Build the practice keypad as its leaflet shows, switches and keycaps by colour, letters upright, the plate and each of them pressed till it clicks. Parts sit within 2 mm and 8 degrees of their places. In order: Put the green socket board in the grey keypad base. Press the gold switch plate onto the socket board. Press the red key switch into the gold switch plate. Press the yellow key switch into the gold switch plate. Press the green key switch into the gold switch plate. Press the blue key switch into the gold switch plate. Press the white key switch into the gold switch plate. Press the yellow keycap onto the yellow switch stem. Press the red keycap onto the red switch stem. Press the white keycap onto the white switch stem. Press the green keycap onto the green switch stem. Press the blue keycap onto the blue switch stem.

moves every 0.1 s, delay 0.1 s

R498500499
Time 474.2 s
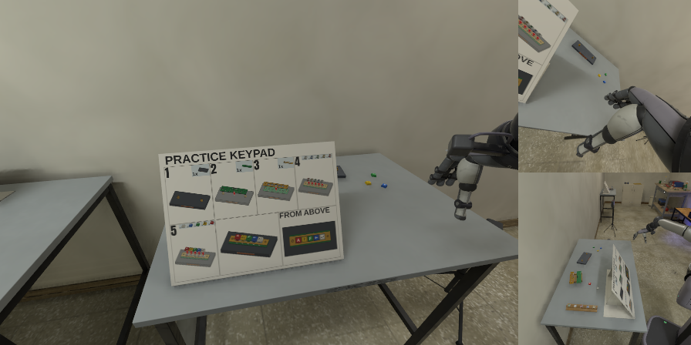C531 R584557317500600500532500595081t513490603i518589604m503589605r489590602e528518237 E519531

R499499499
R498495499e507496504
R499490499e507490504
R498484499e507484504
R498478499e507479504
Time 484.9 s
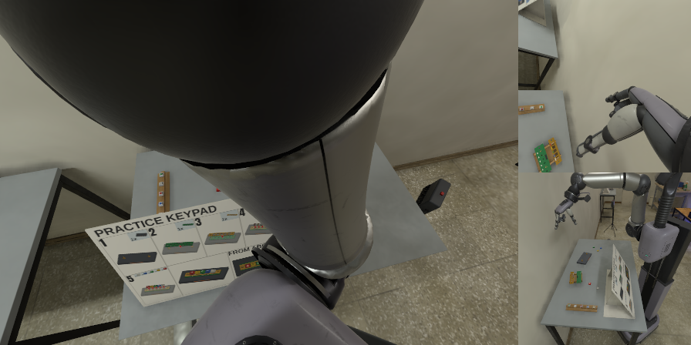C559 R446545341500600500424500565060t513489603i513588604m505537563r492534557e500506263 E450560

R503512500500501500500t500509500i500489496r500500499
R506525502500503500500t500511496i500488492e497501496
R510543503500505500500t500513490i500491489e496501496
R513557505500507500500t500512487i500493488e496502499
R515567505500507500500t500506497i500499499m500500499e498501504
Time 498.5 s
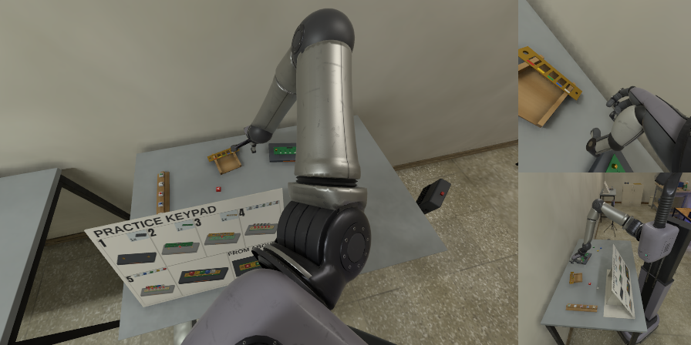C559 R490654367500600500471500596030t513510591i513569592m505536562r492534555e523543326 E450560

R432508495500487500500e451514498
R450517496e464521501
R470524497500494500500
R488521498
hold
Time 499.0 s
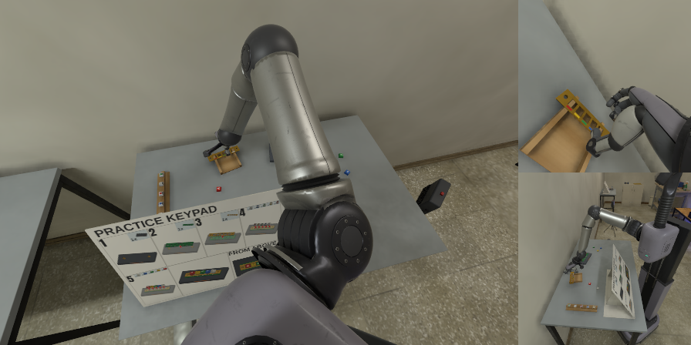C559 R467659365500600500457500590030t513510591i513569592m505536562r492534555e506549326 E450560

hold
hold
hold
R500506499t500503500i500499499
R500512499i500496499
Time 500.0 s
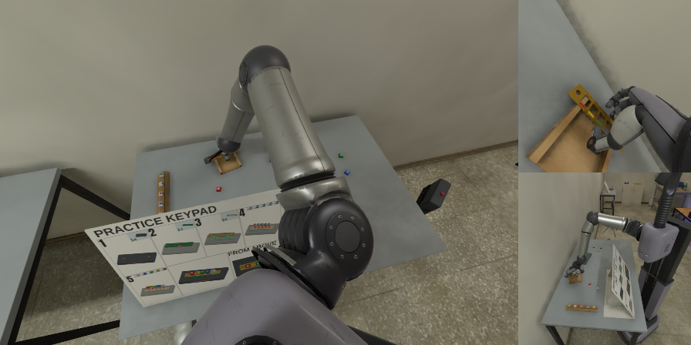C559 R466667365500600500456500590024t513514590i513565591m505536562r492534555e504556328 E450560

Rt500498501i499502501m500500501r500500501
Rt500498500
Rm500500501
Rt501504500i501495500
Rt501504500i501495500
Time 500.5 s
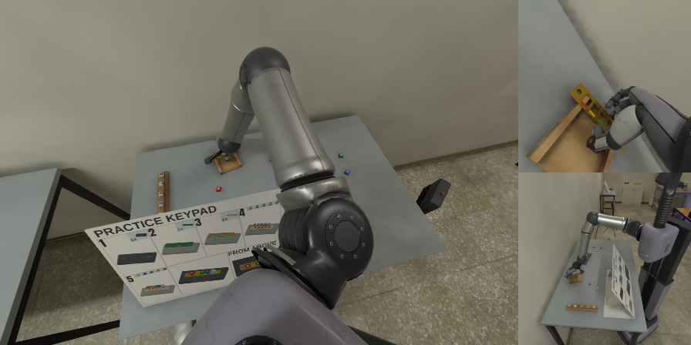C559 R466668365500600500456500590024t513514590i513564592m505537562r492534555e504557328 E450560

Ri501495500
Rt500502500i500495500
Rt500502500i500495500
Rt500503500i500495500
Rt500500499i500499500
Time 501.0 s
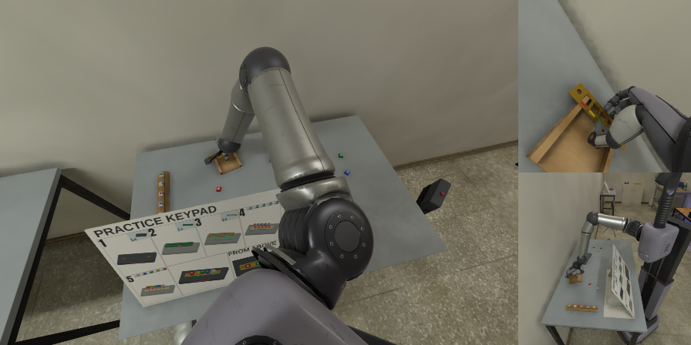C559 R466668365500600500456500590015t514519591i514556592m505537562r492534555e504557328 E450560

R500500499i500498499m500500499r500500499
Rm500500498r500500498
Rt500502500i500497499m500500497
Rr500500498
Rm500500498r500501498
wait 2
R500497500
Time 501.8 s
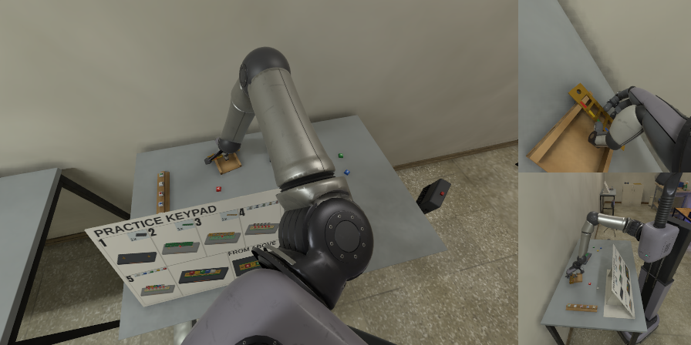C559 R466668365500600500456500590014t514520590i514556592m505537559r492535552e504557328 E450560

R500493500
R500484499
R501474499
R508466499500502500500
R519463499500504500500
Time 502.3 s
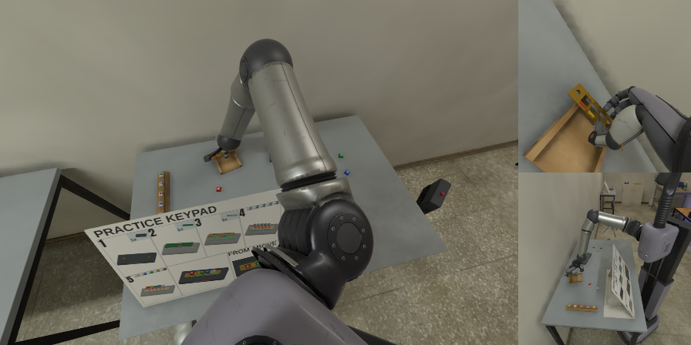C559 R466663365500600500456500590014t514520591i514555592m505537558r492535552e505553327 E450560

R533472500500506500500
R545484501500508500500
R552494502500509500500
R555498502500510500500
R555499501500510500500
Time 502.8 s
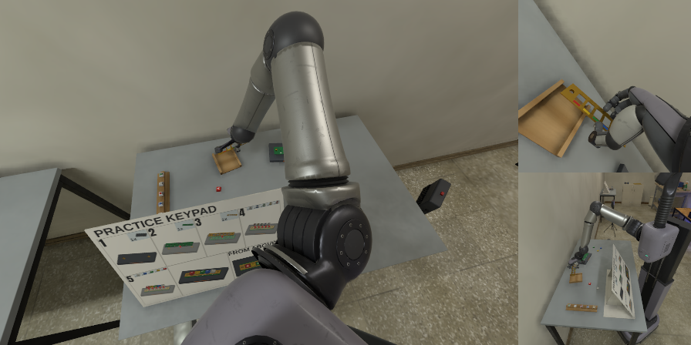C559 R481654366500600500465500594014t514520591i514555592m505537558r492535552e515544326 E450560

R555499501500510500500
R555499501500510500500e541499498
R555500501500510499500e540500496
R555500501500510499500e538500494
R555500501500511499500
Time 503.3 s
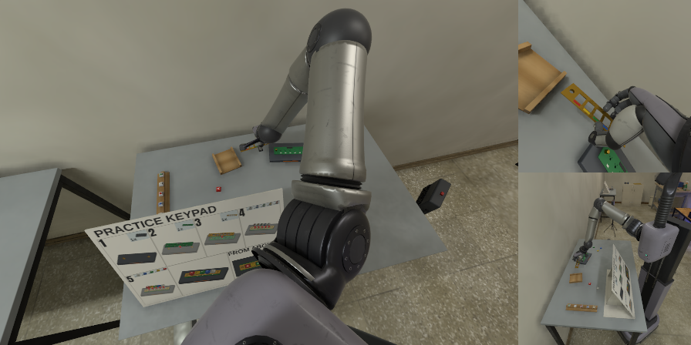C559 R503654367500600500478500598014t514520591i514555592m505537558r492535552e531543325 E450560

R555499501500511500500
R555500501500510500500
R554504501500510500500
R550509501500509500500
R537516501500507499500
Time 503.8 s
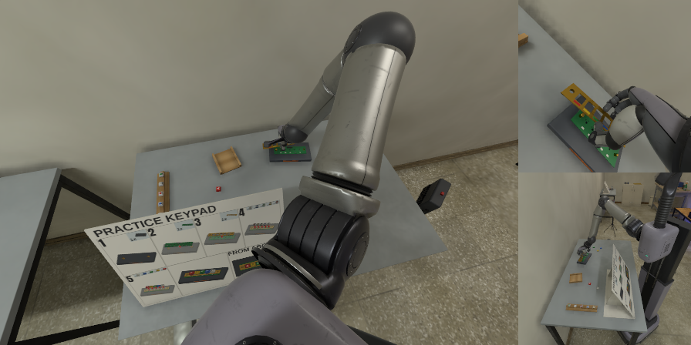C559 R525655368499600500492500600014t514520591i514555592m505537558r492535552e545542322 E450560

R522520500
R510516499
R503509500
hold
hold
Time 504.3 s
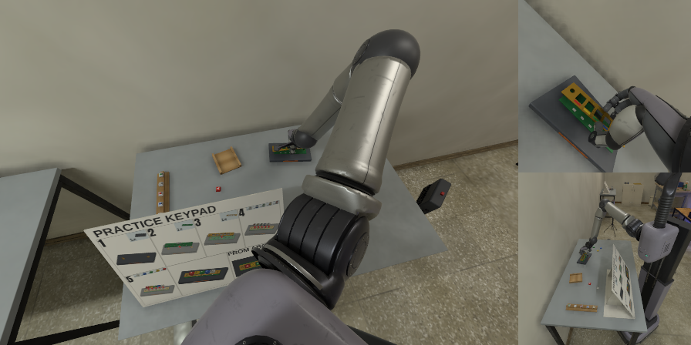C559 R533661368500600500497500600014t514520591i514555592m505537558r492535552e550548322 E450560

hold
R501488499500501503500
R503481499500501507500e506485491
R505490499500502509500e513495492
R505507498500502509500e516511497
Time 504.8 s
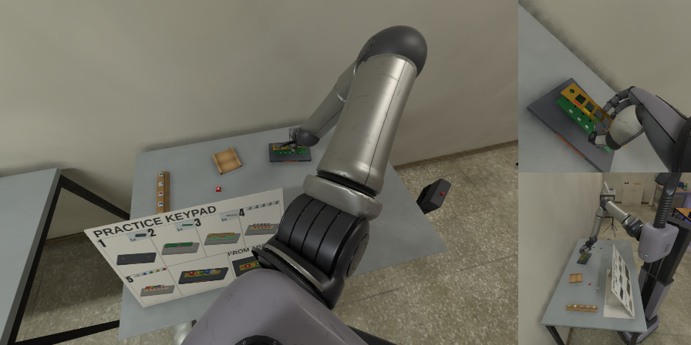C559 R533658368496600500498500600014t514520591i514555592m505537558r492535552e551546321 E450560

R504515499500502507500e515518500
Re508513501
hold
hold
R499499498
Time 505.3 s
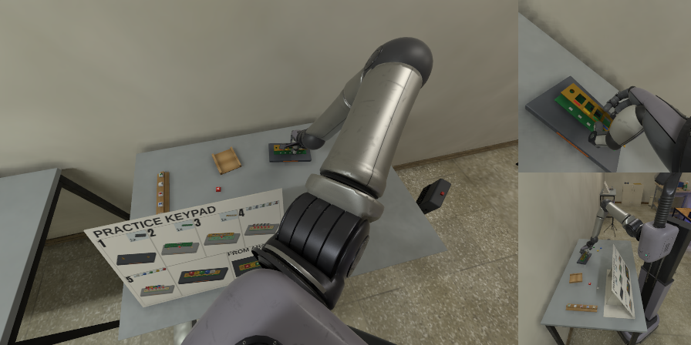C559 R535661368488599500500500600014t514520591i514555592m505537558r492535552e555549320 E450560

hold
R500500499501500501500
R500501499501499502500
R500502498500499503500e505505499
R499502499e501504501
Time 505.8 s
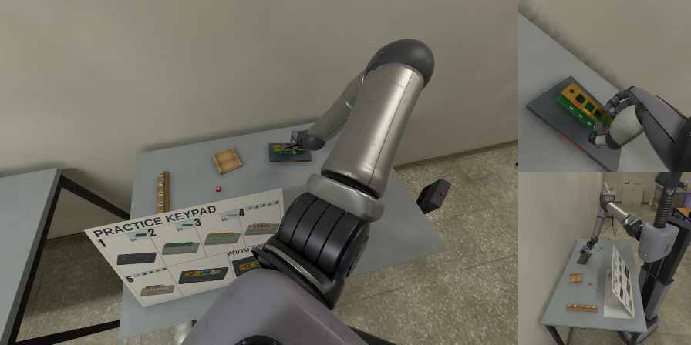C559 R535662368487599501500499600014t514520591i514555592m505537558r492535552e556550320 E450560

R499502499e498503502
R499503500e497503503
R499503500e496503503
R500503500e497503503
R500503499e496503503
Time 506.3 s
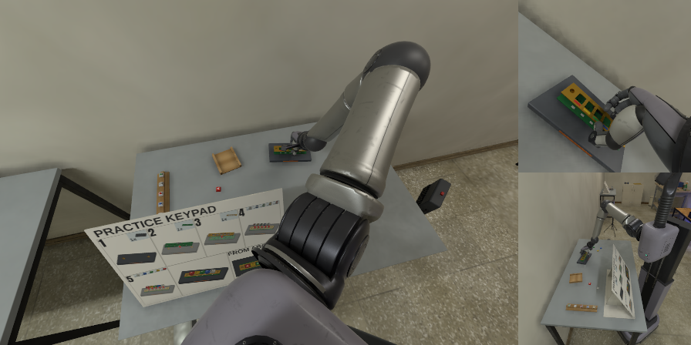C559 R534663368486599500499500600014t514520590i514555592m505537558r492535552e556551321 E450560

R499504499e495503504
hold
hold
hold
hold
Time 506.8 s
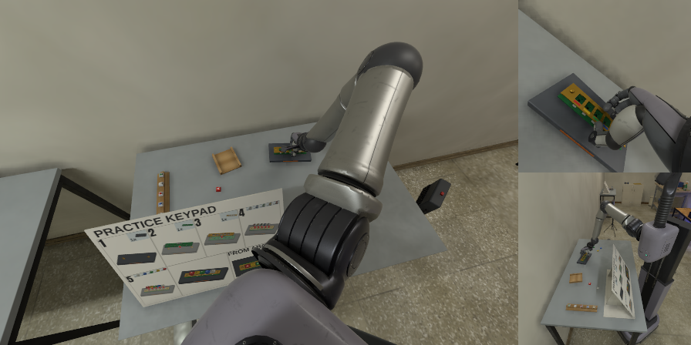C559 R535665368486599500499500600013t514520590i514555592m505537558r492535552e554552322 E450560

R499501499
R500502499
R500503499
R500503499
hold
R499503499
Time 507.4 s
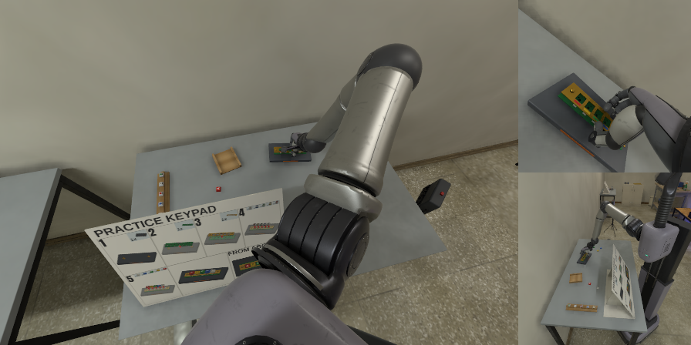C559 R535665369486599500499499600013t514520590i514555591m505537558r492535552e554553322 E450560

R499503499500500500500
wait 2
R499501499t501501500i500498500
R500499498t501500500i500499500
Rt500499500i500501500
Rt500497500i500502500
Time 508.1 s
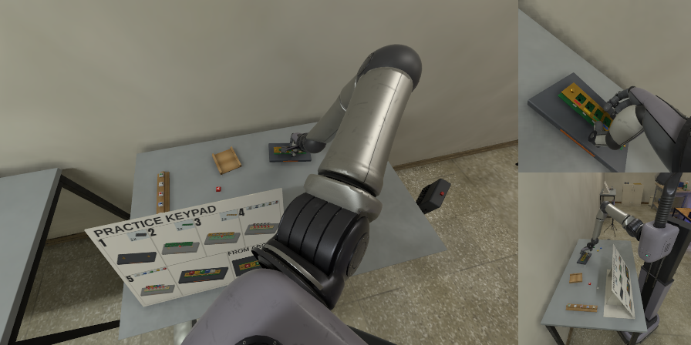C559 R535665368485599501499499600014t514520590i514556591m505537558r492535552e554553322 E450560

R499498499t499496500i499504500
R499495499t499495500i499505500e495495501
R499485500t497492501i498513500m500500502r500499502e489485500
R496475499500499500500t498494501m500500503r500499503e482475499
R481471492500493499500i499507500m500500503e476470498
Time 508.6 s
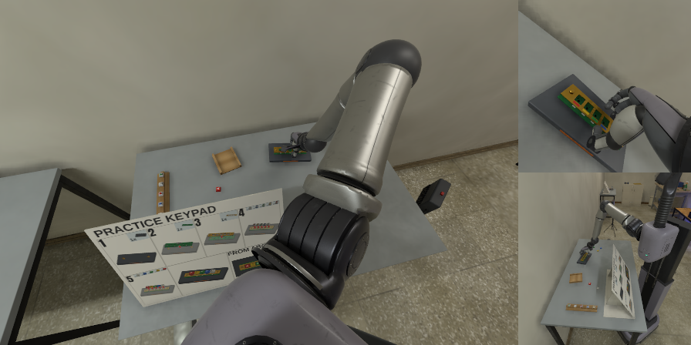C559 R534663368485599500499499600026t512513591i513565591m505537559r492534553e553551322 E450560

R464472485500485499500t501499500r500500502
R447481478500478498500m500500501
R437490475500473498500
R432496473501471498500
R431499473501471498500
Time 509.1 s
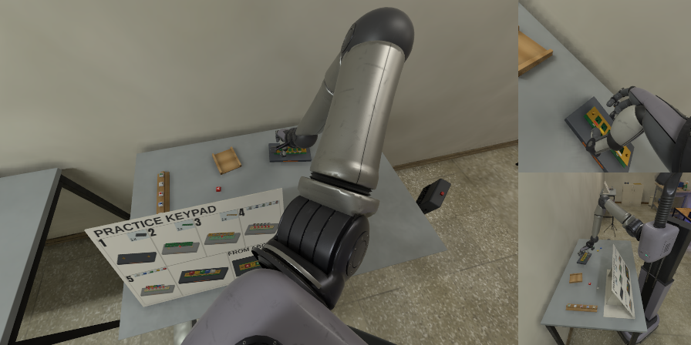C559 R518655362488599497475500597030t513510591i513569591m505537562r492534555e544541322 E450560

R430499472501471498500
R430499472501471498500
R430499471501470498500
R430499472501470498500e468504505
R431500472501470498500
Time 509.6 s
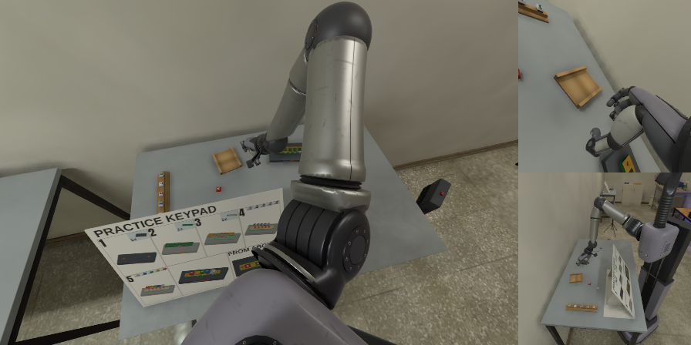C559 R491655351493600495439499579030t513510591i513569591m505537562r492534555e530540324 E450560

R431499472501471499500
R431499471502471499500
R430499471502471499500
R430499471502470499500
R430499471502470500500
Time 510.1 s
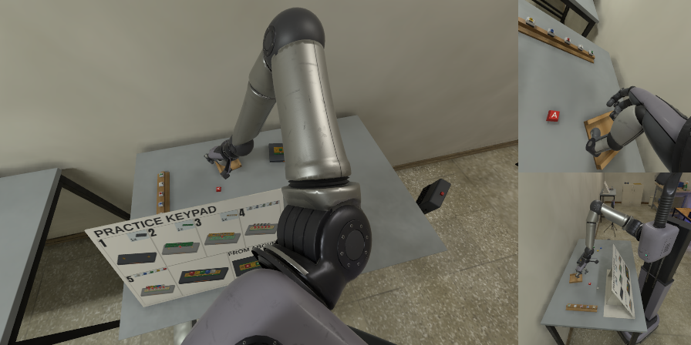C559 R463655340498600496412500548030t513510591i513569591m505537562r492534555e515542325 E450560

R431499471502471500500
R432499471502471500500
R432499471502471500500
R432499472502471500500
R432501472502471500500
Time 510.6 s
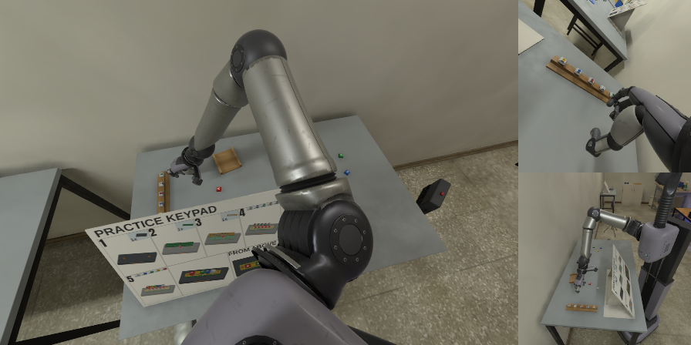C559 R436655329500600498400500509030t513510591i513569591m505537562r492534555e502549325 E450560

R436504474502473501500
R452513480502480501500
R469520487501487501500
R486518493
hold
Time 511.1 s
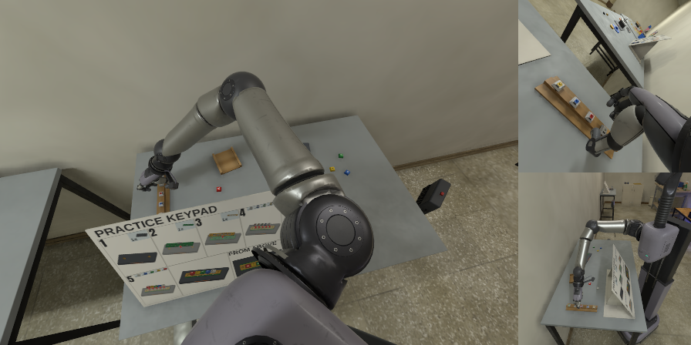C559 R415659321501600500402501478030t513510591i513569591m505537562r492534555e495566326 E450560

hold
hold
R500500499
hold
R499503499t501510499i501492500
R499508499501501500500t502513499i502488500
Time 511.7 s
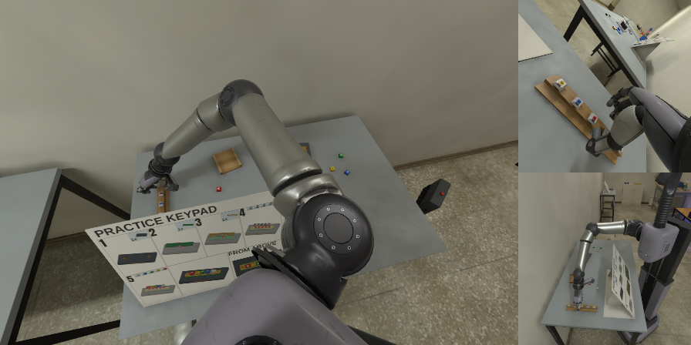C559 R414661320500600500403500477030t513510591i513569591m505537562r492534555e494570325 E450560

R499513499501502500500i501488500
R499515499t500499499i500499499
R500512499500501500500t499494500i500498500
R500507499t500501500i500498500
Rt500498500i501495499
